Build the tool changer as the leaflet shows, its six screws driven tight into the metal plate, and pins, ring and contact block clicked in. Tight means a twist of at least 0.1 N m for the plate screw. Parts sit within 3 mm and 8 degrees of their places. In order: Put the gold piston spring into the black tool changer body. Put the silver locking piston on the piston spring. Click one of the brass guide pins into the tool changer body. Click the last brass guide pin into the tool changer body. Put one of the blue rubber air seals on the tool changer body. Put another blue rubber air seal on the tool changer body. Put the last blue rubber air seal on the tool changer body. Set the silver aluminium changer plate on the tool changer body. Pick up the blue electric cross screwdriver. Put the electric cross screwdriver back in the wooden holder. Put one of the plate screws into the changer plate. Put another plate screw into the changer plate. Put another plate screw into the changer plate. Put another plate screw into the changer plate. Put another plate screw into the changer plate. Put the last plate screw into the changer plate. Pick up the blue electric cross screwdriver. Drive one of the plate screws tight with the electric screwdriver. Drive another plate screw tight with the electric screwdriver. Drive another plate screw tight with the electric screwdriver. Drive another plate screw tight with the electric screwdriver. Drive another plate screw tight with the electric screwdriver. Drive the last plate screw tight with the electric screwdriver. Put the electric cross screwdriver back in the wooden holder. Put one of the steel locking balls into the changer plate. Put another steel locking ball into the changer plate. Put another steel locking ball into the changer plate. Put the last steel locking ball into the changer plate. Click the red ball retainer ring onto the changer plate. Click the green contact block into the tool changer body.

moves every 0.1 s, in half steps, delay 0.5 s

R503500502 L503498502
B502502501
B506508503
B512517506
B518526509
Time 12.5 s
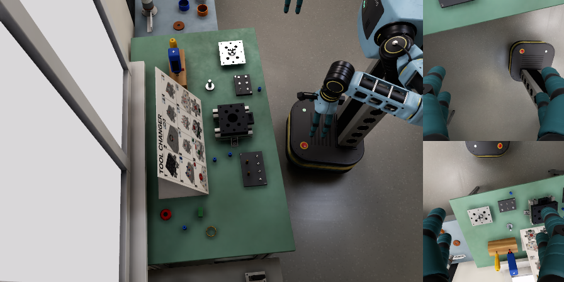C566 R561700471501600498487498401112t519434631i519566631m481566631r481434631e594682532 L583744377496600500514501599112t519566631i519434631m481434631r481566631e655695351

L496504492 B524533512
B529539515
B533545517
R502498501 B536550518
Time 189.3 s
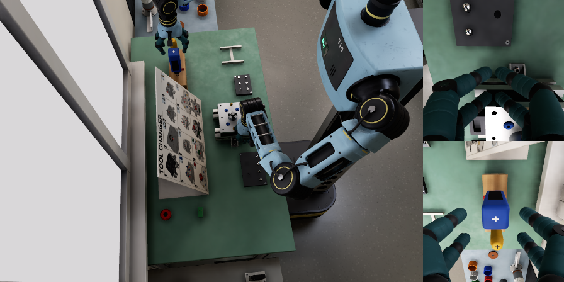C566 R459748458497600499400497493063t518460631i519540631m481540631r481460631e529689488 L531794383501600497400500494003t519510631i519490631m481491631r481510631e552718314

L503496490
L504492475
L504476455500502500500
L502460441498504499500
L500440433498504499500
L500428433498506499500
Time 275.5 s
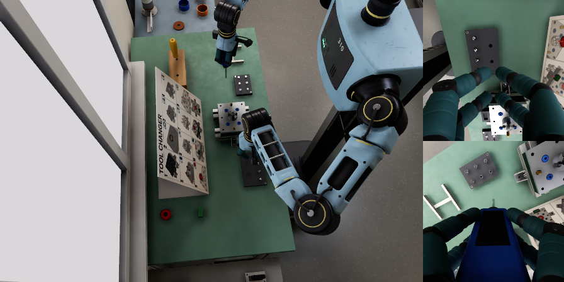C566 R506752450501600499456500410029t520478629i519523630m481526630r481474630e550692510 L530764355500600496400501502003t519510631i519490631m481491631r481510631e561699287

R448484513499544502500e478496483
R446486512499544502500
R448488509500546503500
R446488505502544501500
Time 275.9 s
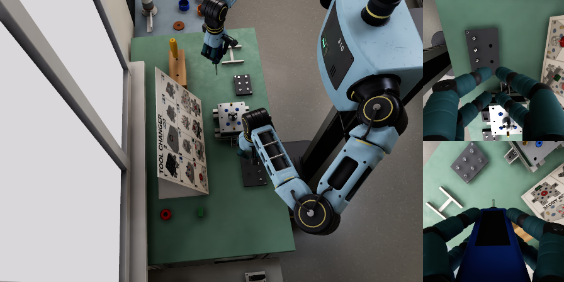C566 R496750452501600499434500425029t520478629i519523630m481526630r481474630e546692507 L530764355500600496400501502003t519510631i519490631m481491631r481510631e561699287

R446492505502544501500
R446494502502544501500
R449498504500544503500
R449500504500544503500
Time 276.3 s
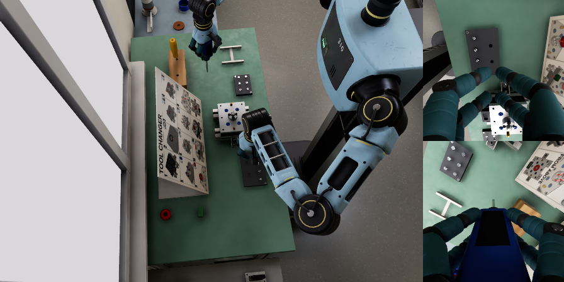C566 R487747455501600498416500445029t520478629i519523630m481526630r481474630e542692504 L530764355500600496400500502003t519510631i519490631m481491631r481510631e561699287

R442500507500536503500
R436502509500528503500t499516493m500462480
R430506510500516503500
R431512508
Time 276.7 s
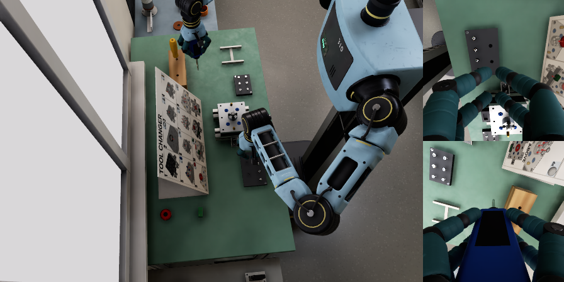C566 R477747456501600499405500470028t520478629i519523630m481526630r481474630e537693499 L530764355500600496400501502003t519510631i519490631m481491631r481510631e561699287

R448522503
R467528500
R488526499
R500518500
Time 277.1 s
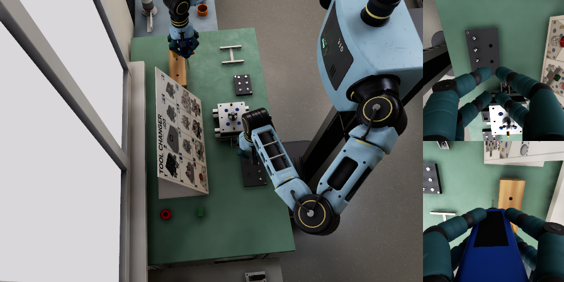C566 R467748457500600499400500491020t520484627i519521630m481525630r481474630e532693492 L530764355500600496400500502003t519510631i519490631m481491631r481510631e561699287

Rt499513494
R504502501
hold
hold
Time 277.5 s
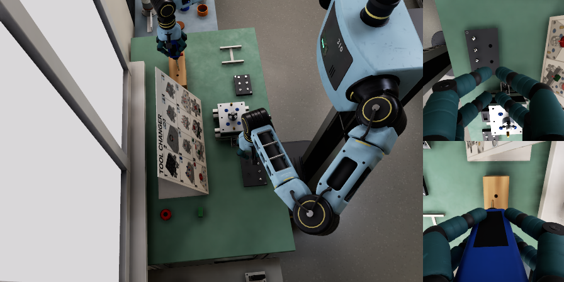C566 R458752458500600499400500493020t520485627i519521630m481525630r481474630e528694484 L530764355501600496400501502003t519510631i519490631m481491631r481510631e561699287

R500496500500500500500
Rt499512495m500462479r500539480
R503496500
hold
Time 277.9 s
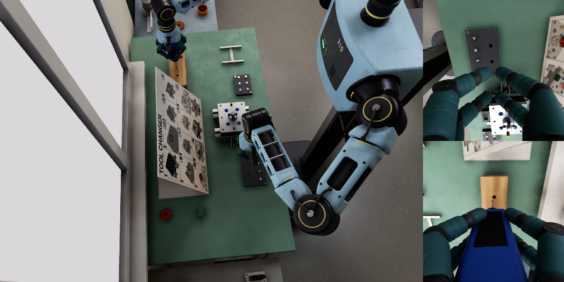C566 R458754458499600499400499492019t520485627i519520630m481525630r481473630e528694484 L530764355500600496400501502003t519510631i519490631m481491631r481510631e561699287

R504498498
R505502496500500503500
R505506496499500504500
R507508498498500506500
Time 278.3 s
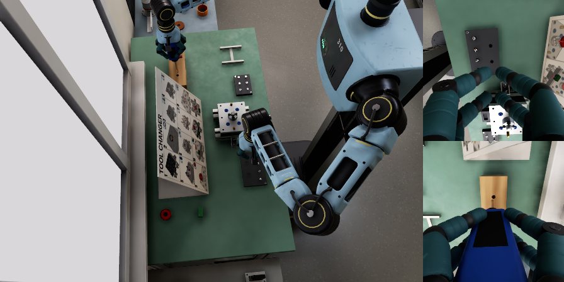C566 R457754458499600499400499492019t520485627i519520630m481524630r481473630e528694483 L530764355500600496400501502003t519510631i519490631m481491631r481510631e561699287

R504506498
hold
hold
hold
hold
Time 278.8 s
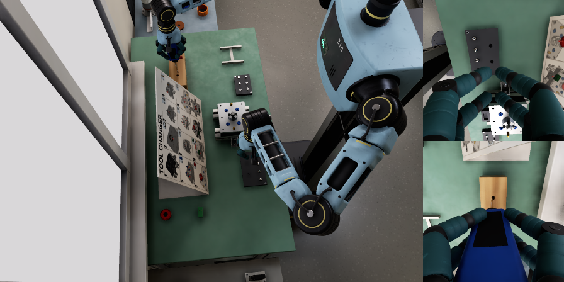C566 R458755458498600499400498492019t520485627i519520630m481524630r481473630e529695485 L530764355501600496400501502003t519510631i519490631m481491631r481510631e561699287

R504498498t498511496
hold
R504502498
R503504500
R503508500
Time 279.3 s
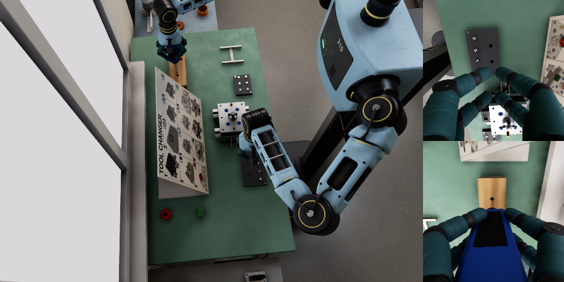C566 R458756457496600498400496492019t520485627i519520630m481524630r481473630e529696485 L530764355501600496400501502003t519510631i519490631m481491631r481510631e561699287

R504508501
R504508501
R504506501
R503506500e494496491
R503506500
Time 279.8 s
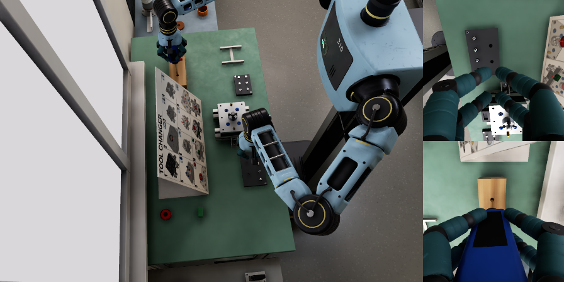C566 R458757457496600498400496492019t520485627i519520630m481524630r481473630e529696484 L530764355500600496400501502003t519510631i519490631m481491631r481510631e561699287

R503506500
R504506498
R504506498
R503508500
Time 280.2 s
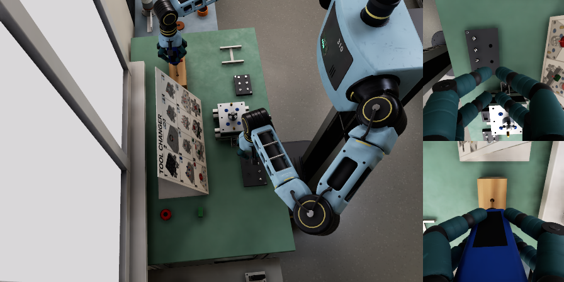C566 R458759457497600498400496492019t520485627i519520630m481524630r481473630e529697484 L530764355500600496400501502003t519510631i519490631m481491631r481510631e561699287

R504508501
R504508501
R504506501
R504506501
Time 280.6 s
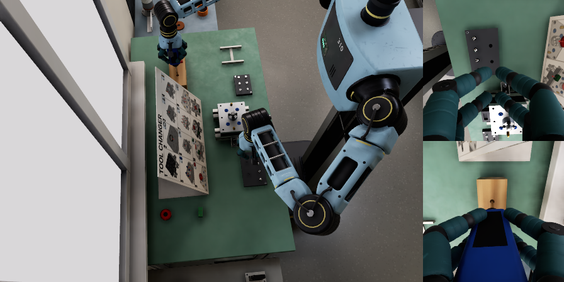C566 R458761457497600498400496492019t520485627i519520630m481524630r481473630e529697483 L530764355501600496400501502003t519510631i519490631m481491631r481510631e561699287

R503506500
R504508498
R504508498
R504508498
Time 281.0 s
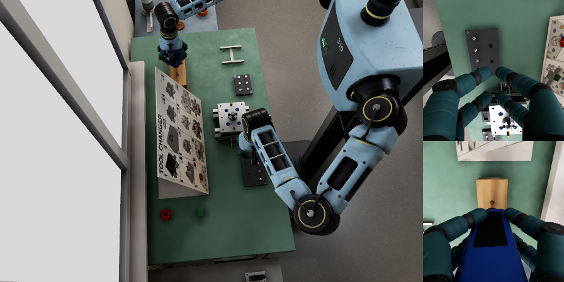C566 R458763457496600498400496492019t520485627i519520630m481524630r481473630e529697483 L530764355500600496400501502003t519510631i519490631m481491631r481510631e561699287

R504508501t499510496r500540479
R504508501
R504508501
R503508500
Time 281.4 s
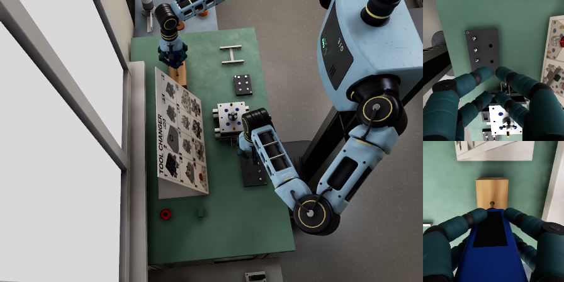C566 R458765457496600498400496492019t520485627i519520630m481524630r481473630e529698482 L530764355500600496400501502003t519510631i519490631m481491631r481510631e561699287

R503508500
R503508500
R503508500
R503508500
